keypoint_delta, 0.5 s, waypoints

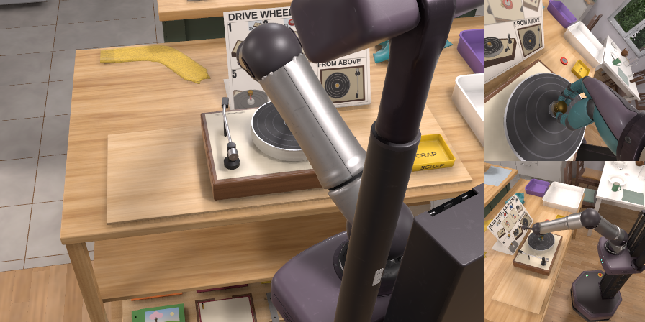R 129 957 1176, 0 100 0, 96 0 28, 20, tips 14 28 124, 24 64 125, 6 62 125, -10 41 57, -22 41 51. Base. Camera 1112, 0 69 72, 100 0 0

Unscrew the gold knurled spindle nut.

R498500500531499489471499513t503513497i499493498m500495498r500502499l500501499 B500500500
